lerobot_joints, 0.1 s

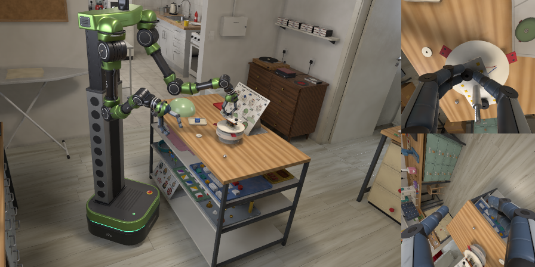R joints 27 -10 141 26 -55 154, 505 -361 327, 62 -12 -78, -78 -1 -62, 72, tips 0 -45 145, 12 44 147, -12 44 147. L joints 5 27 84 -10 -77 -163, 669 291 186, -7 -3 -100, 92 38 -7, 15, tips 0 16 145, 12 -15 145, -12 -17 146. Torso joints 719. Base. Camera 1010 -1755 1093, -22 86 -47, 95 29 9
{"right_j1.pos": 26.6, "right_j2.pos": -10.4, "right_j3.pos": 140.6, "right_j4.pos": 26.1, "right_j5.pos": -55.0, "right_j6.pos": 154.3, "right_grip.pos": 57, "right_thumb_x.pos": 0.0, "right_thumb_y.pos": -45.0, "right_thumb_z.pos": 145.1, "right_index_x.pos": 11.5, "right_index_y.pos": 44.1, "right_index_z.pos": 146.6, "right_middle_x.pos": -11.5, "right_middle_y.pos": 44.4, "right_middle_z.pos": 146.8, "left_j1.pos": 5.4, "left_j2.pos": 27.3, "left_j3.pos": 84.3, "left_j4.pos": -10.1, "left_j5.pos": -77.1, "left_j6.pos": -163.4, "left_grip.pos": 12, "left_thumb_x.pos": 0.0, "left_thumb_y.pos": 16.4, "left_thumb_z.pos": 144.8, "left_index_x.pos": 11.5, "left_index_y.pos": -14.7, "left_index_z.pos": 145.2, "left_middle_x.pos": -11.5, "left_middle_y.pos": -16.6, "left_middle_z.pos": 145.8, "t1.pos": 719.0, "forward.pos": 0.0, "left.pos": 0.0, "turn_left.pos": 0.0}

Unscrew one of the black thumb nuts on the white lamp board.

{"right_j1.pos": 26.7, "right_j2.pos": -10.5, "right_j3.pos": 140.6, "right_j4.pos": 26.2, "right_j5.pos": -55.0, "right_j6.pos": 154.2, "right_grip.pos": 58, "right_thumb_x.pos": 0.0, "right_thumb_y.pos": -45.0, "right_thumb_z.pos": 145.2, "right_index_x.pos": 11.5, "right_index_y.pos": 44.2, "right_index_z.pos": 146.5, "right_middle_x.pos": -11.5, "right_middle_y.pos": 44.8, "right_middle_z.pos": 146.8, "left_j1.pos": 2.7, "left_j2.pos": 29.9, "left_j3.pos": 80.0, "left_j4.pos": -28.1, "left_j5.pos": -87.1, "left_j6.pos": -130.3, "left_grip.pos": 0, "left_thumb_x.pos": 0.0, "left_thumb_y.pos": 4.4, "left_thumb_z.pos": 139.8, "left_index_x.pos": 11.5, "left_index_y.pos": -8.7, "left_index_z.pos": 143.2, "left_middle_x.pos": -11.5, "left_middle_y.pos": -7.6, "left_middle_z.pos": 142.8, "t1.pos": 719.1, "forward.pos": 0.0, "left.pos": 0.0, "turn_left.pos": 0.0}
